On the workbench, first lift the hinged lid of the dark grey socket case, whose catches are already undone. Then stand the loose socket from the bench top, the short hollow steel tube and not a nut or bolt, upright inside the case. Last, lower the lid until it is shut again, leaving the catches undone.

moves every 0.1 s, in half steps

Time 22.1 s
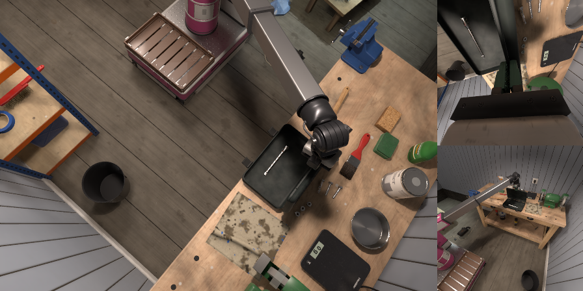C574 R598714296519597484574475438005e582674327

R506492494504500506500
R506492494503500503500
R506492494503500503500
R506492494503500503500
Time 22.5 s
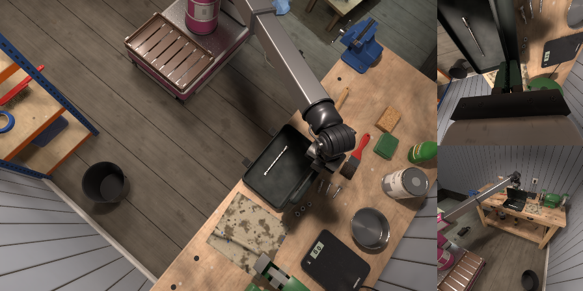C574 R600714294516598487575479437005e585673324

R508492496504500506500
R506492496504500506500
R506492494504500506500
R506492494503500503500
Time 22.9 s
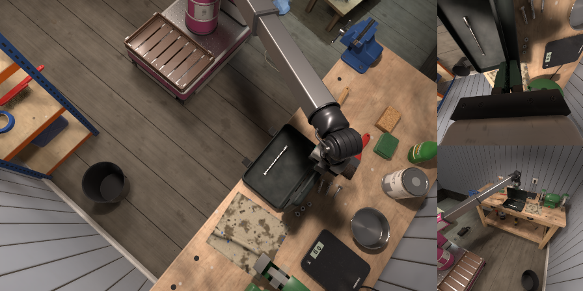C574 R601714293512599490575484436005e588672321

R506492494503500503500
R506492494503500503500
R506492494504500506500
R506492494
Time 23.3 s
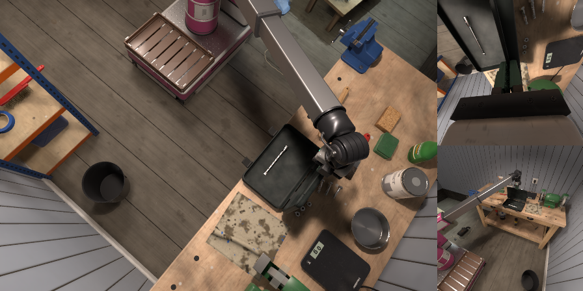C574 R603713291509599493576489436005e592672318

R506492494503500503500
R506492494505500504500
R506494494504500506500
R506494494504500506500
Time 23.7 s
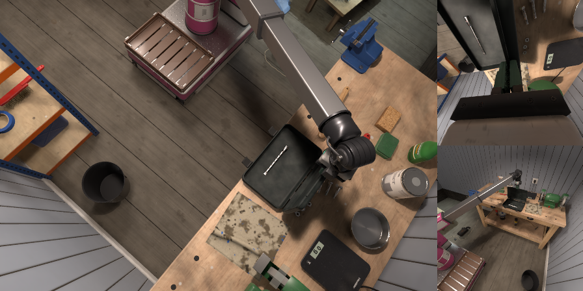C574 R605713290505600496576493436005e595671315

R506490494
R508490494503500503500
R508490494503500503500
R508494494504500506500
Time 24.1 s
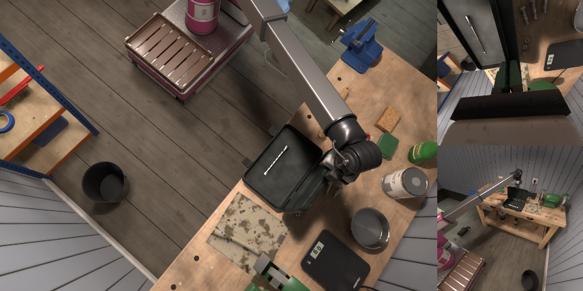C574 R607713288502600498576497436005e598671313

R506494496
R503494497501500503500
hold
R498492499500500500500
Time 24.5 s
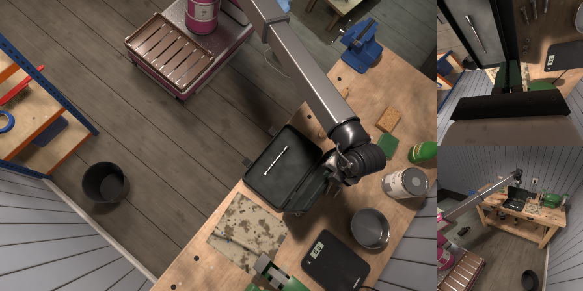C574 R607713288500600500576500435005e600671311

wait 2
R497496501
R499498502
hold
R499498502500500500514
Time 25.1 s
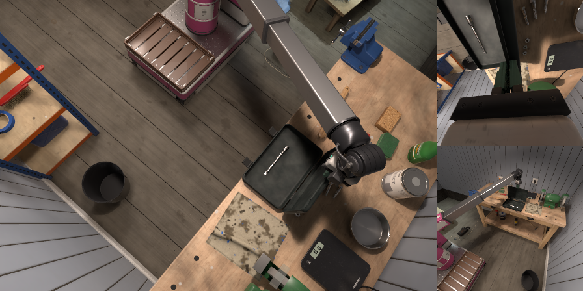C574 R608713288500600500577500436005e600671311

R497496501500500500511
hold
hold
hold
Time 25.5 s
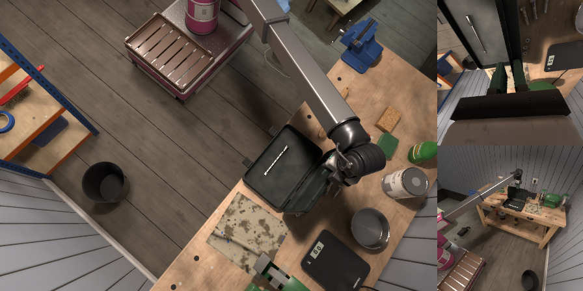C574 R608713288500600500577500436016e600671311

hold
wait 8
R500496500500500500504
R501496498500500500508
R503498497499500497500
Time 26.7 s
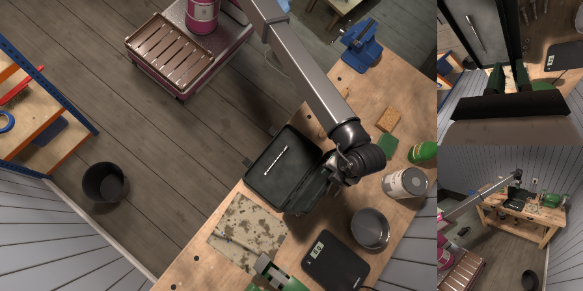C574 R608713288500600500577500436024e600671311

R501498496499500497504
R503498497
R503498497498500499504
R503498497
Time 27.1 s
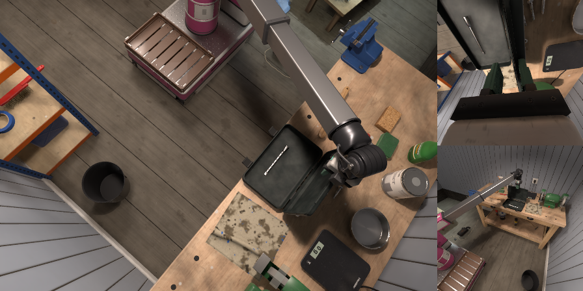C574 R609713287501600499577498436032e601671310

R501498496499500497504
R502498494499500497500
R503498497499500497504
R503500497
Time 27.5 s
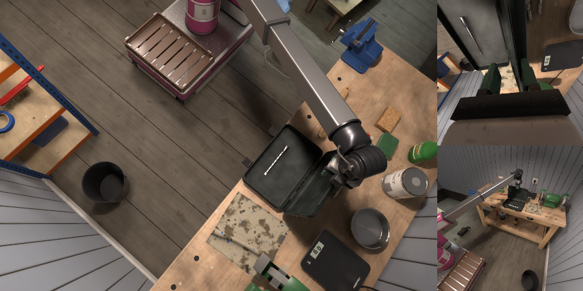C574 R610714286503600498577497436040e601671310

R503500497498500499504
R501500496
R503500497499500497504
R503500497
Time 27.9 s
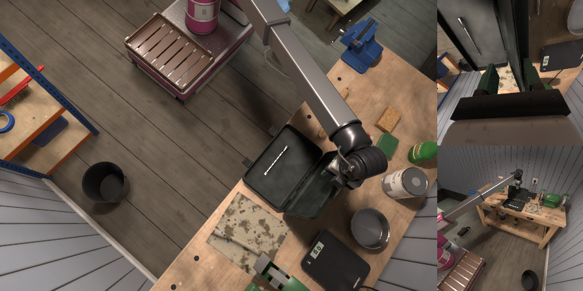C574 R611714285503600497576496436048e602672309

R503500497499500497500
hold
hold
hold
R500498500500500500504
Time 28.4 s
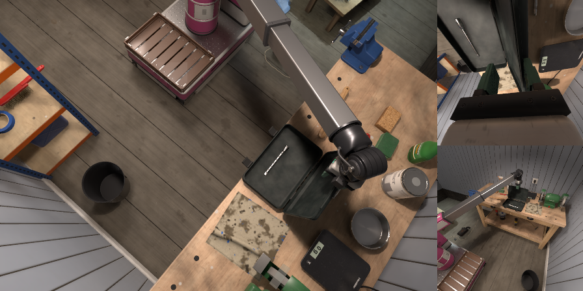C574 R612715284504600497576495436048e602673309

R501498498498500499508
R503500497
R501500496499500497504
R503502497499500497500
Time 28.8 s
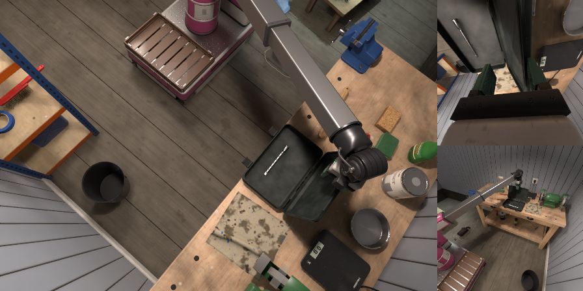C574 R612715283505600496576493436060e602673309

R501502498499500497504
R503502499499500497500
R501502496499500497504
R503502497
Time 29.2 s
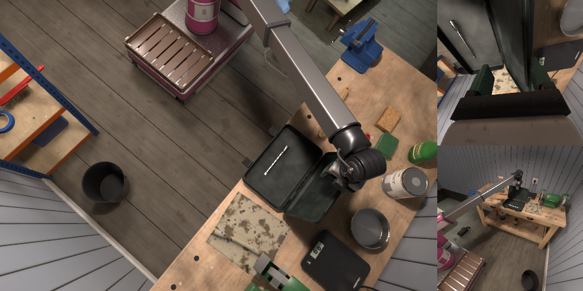C574 R613717283507600495576491436068e602674308

R503502497498500499504
R503502497497500497500
R501502496497500497504
R501502498
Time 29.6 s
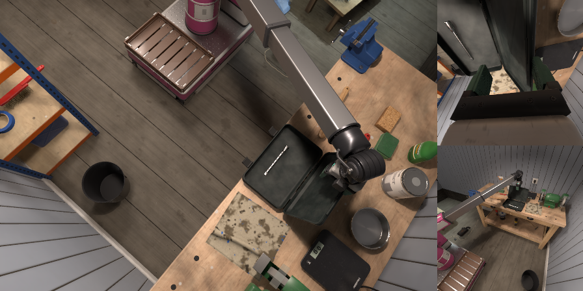C574 R614718282508599493576489436077e603675308

R501502498498500499503
R503504497499500497500
R503504497
hold
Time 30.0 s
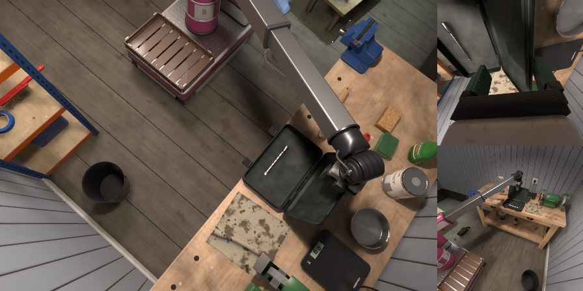C574 R615719281509599493576488436080e603677308

hold
hold
hold
R497488501
R497480501
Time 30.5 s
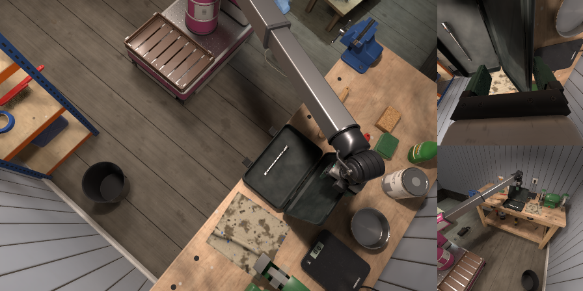C574 R615718281509599493576488436080e603676308

R497470503
R498466506
R503466509497500501500
R508468513497500503494
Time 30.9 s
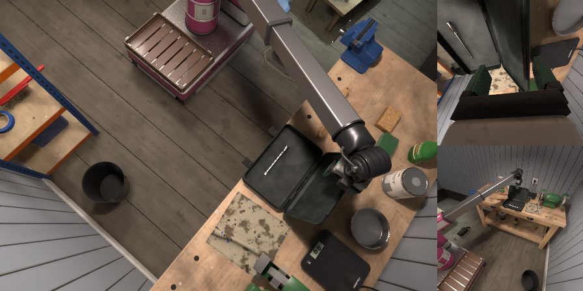C574 R616712282509599492576488436080e603671309

R520470528496500507500
R530472542494500511488
R539480553491500514500
R540490551489500515494
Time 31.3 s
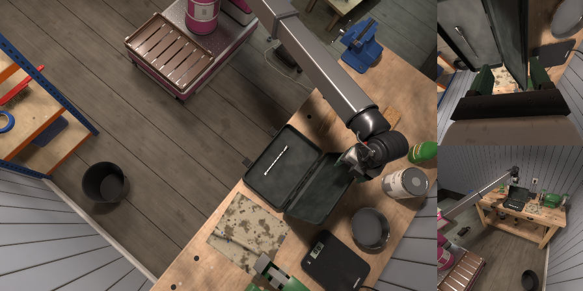C574 R622708291501599487577491437062e612667318

R539496549489502515500
R541498547489502513494
R539500547489504513500
R539502547489504515494
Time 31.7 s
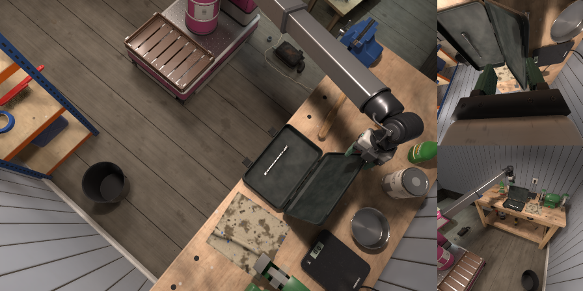C574 R631709300491597479576494436050e624668330

R540502545490506516500
R540502543491506514495
R539504541489506513500
R536508537490504511496
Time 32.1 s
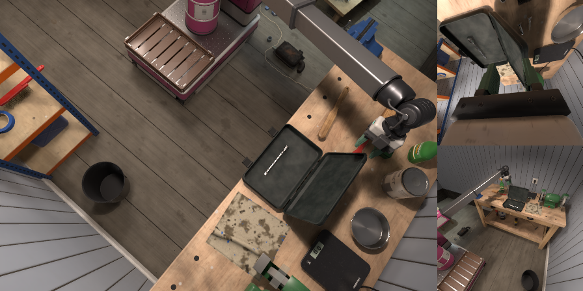C574 R638710307481595474574496433045e636670342

R534514537492504512500
R532522536492504512495
R536534537492506512500
R535542535492506510500
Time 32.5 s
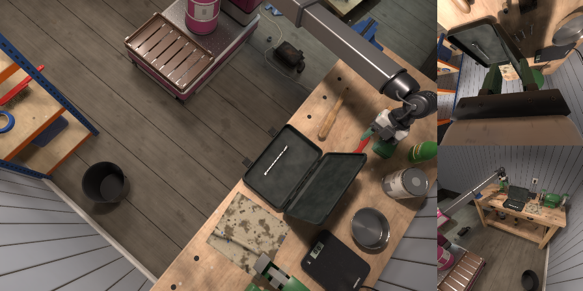C574 R646716316471591469572499431036e647677351

R529550527495504509500
R522554522496502507500
R513556513
R506552508499502502497
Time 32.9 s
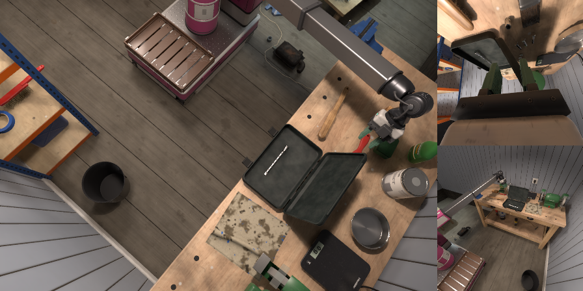C574 R651727319467588467571500430036e654688356

R499552502
R498556499
R497558497
R495558496
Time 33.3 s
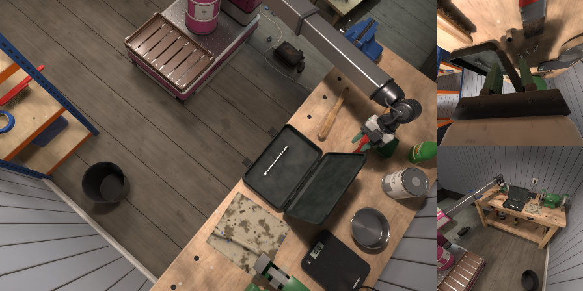C574 R651739319467588467571500429033e654699356

R493556496
R494550494
R494540494
R494534494
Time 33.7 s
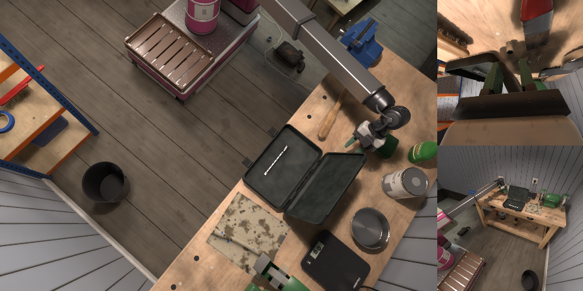C574 R650749318467588467571500429033e653709355

R493526496
R493516496
R495506496
hold
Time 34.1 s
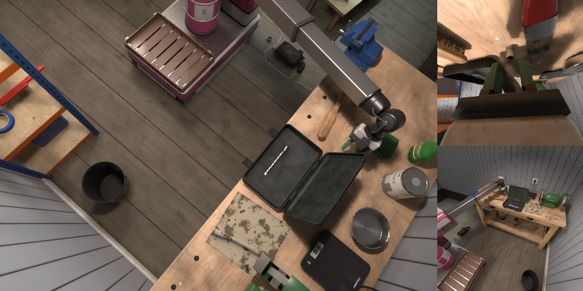C574 R649753317467588467571500429033e652714354

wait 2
R497498501
R496500501
R494504498
R495506496
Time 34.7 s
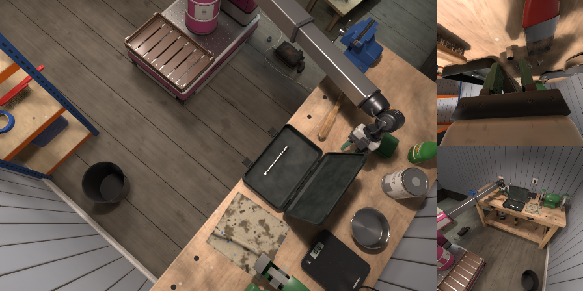C574 R648754317467588467571500429033e652714354

R495506496
R494506498498500499500
R494508498
R494510498
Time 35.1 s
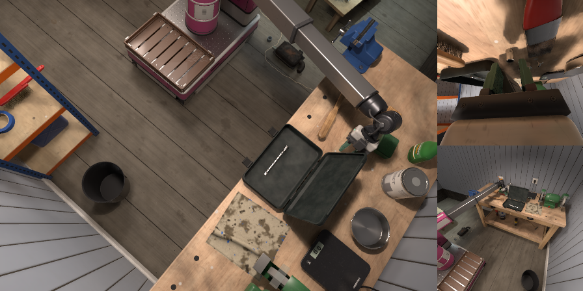C574 R648756316467588466571500429033e651716354

R495508496
R493508496
R493508496
R492508497
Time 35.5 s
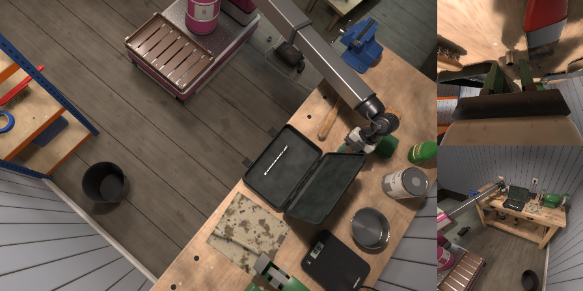C574 R647759315467588467571500429033e651719353

R494508498
R495508496
R495508496
R495506496
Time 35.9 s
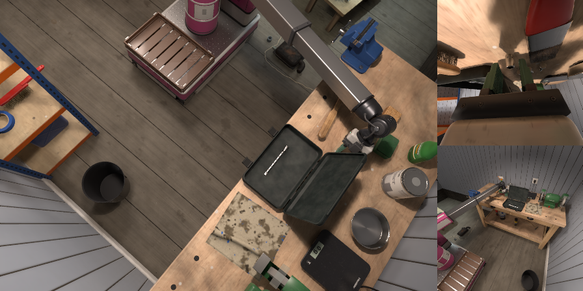C574 R646761314467588467571500429033e650721352

R494506498
R495506496
R494508498
R494508498
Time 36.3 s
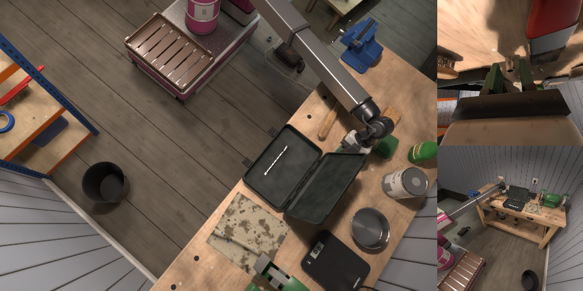C574 R645763314467588467571500429033e649723351

R492508497
R493508496
R495508496
R496508499
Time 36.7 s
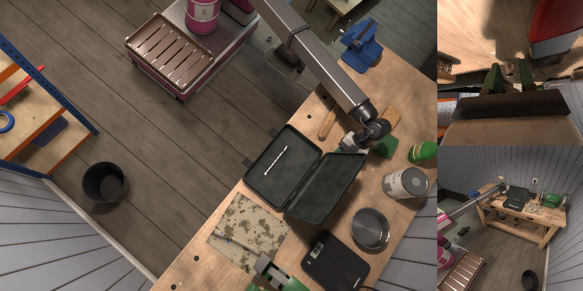C574 R645766313467588467571500429033e648725351

R494506498
hold
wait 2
R497498501
R496500499
